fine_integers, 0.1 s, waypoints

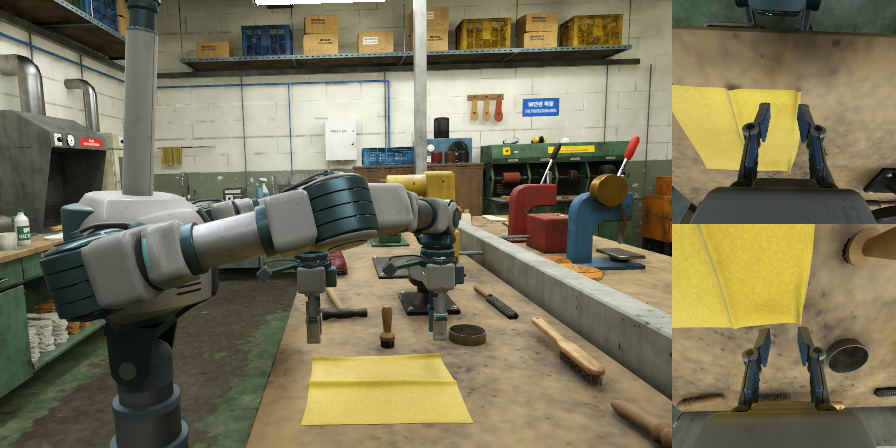R 566 39 922, 0 0 -100, 1 100 0, 35. L 326 40 921, 1 0 -100, 0 100 0, 35. Base. Camera 387 -846 1242, -1 99 -12, 100 1 -3
56574,3882,92210,-133,-31400,-14,3531,32598,4041,92090,47,31347,-77,3534,0,0,0

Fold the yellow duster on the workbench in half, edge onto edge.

56609,-2782,93153,-136,-31336,87,3531,32581,-2585,92999,40,31355,-2,3533,-11,-36,6
